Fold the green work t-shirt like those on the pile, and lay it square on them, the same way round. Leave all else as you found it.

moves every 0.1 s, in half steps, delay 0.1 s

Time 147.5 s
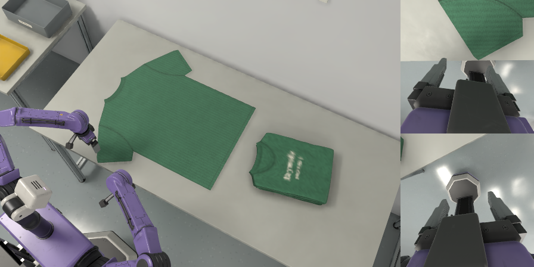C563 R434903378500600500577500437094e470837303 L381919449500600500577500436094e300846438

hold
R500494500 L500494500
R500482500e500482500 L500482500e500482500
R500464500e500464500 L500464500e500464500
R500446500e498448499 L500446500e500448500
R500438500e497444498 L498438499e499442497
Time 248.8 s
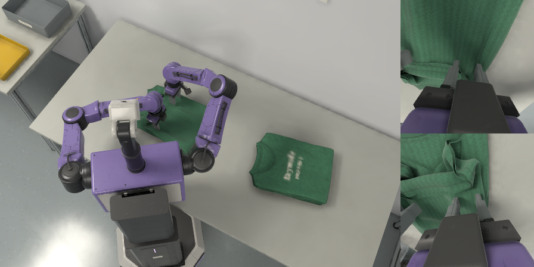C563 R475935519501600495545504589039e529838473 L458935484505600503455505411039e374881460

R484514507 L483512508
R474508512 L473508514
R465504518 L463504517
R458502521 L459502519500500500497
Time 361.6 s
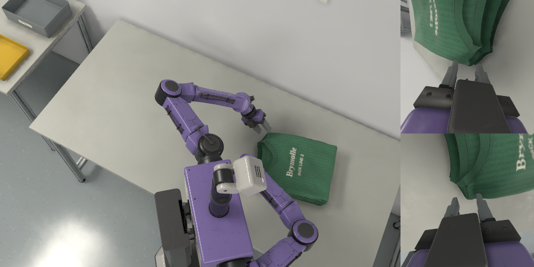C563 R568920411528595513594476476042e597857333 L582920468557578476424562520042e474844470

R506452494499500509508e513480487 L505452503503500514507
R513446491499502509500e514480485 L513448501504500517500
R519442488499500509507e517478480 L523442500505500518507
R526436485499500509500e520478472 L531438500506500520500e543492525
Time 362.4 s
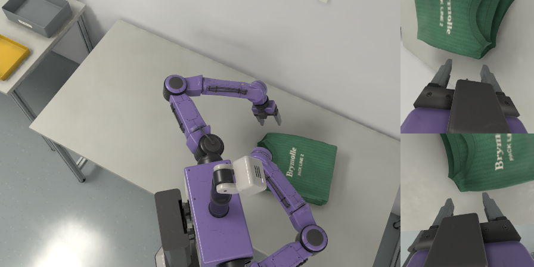C563 R573901408518598512596485476069e602849327 L588901469540590481413544522069e483842475

R538438484497500508504 L544436494505500522504
R541440483497500508500 L545438493505500522500
R542442486499500509504e510476476 L545440493506500520504
R545442485497500508500e509482478 L547444492506500520500
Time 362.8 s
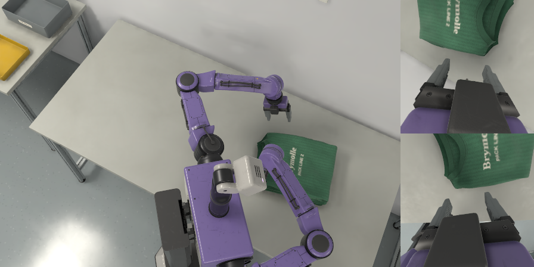C563 R580890405514598511596489475079e605844322 L595890468528595484408531524079e496843480

R547446485497500508504 L550446491506500520504
R548444483497500508500 L554446489506500520500
R554448482497500508504 L558446487508500521504
R557448481499500509500 L562446484509500520500
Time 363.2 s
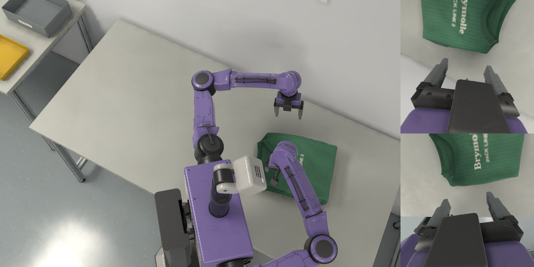C563 R587881403509599510597494475087e606841318 L603881467516598487405519524087e513846483

R559448481499502509500e506480480 L564448484509500520500
R559448481499502506500e503480483 L566450485509500520500
R557452481499500506500e502482485 L563452485507500519500
R542466486e502486489 L545466488506500513500
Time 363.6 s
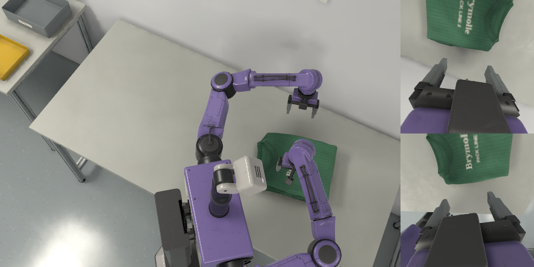C563 R597872400504600509597499475092e608837314 L614872465504600491403506525091e533845480

Re501496494 L523482493
hold
hold
hold
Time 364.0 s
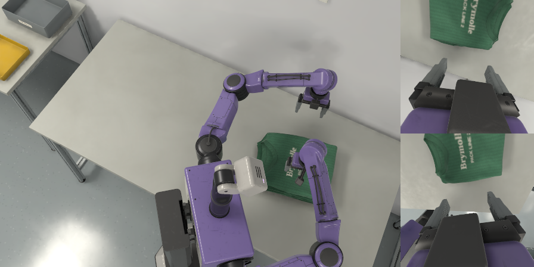C563 R603868398502600509597500475092e608836312 L620868463498600493403499525091e542842477

R500500500
hold
hold
hold
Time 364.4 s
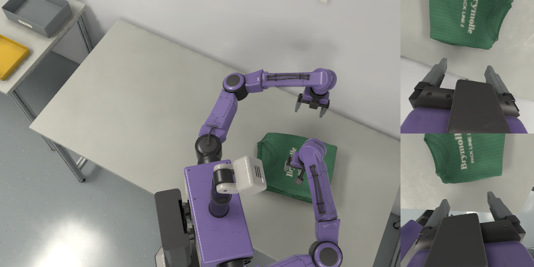C563 R603868398502600509597500475092e608836312 L619868464498600493403500525091e542842477

hold
hold
hold
hold
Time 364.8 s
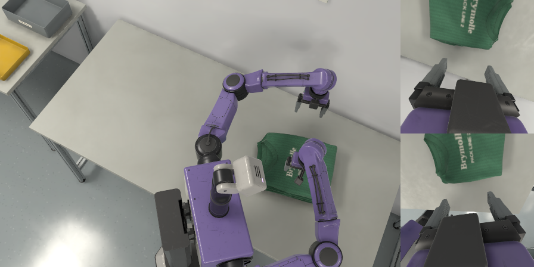C563 R603868398502600509597500475092e608836312 L619868464498600493403500525091e542842477

hold
hold
hold
hold
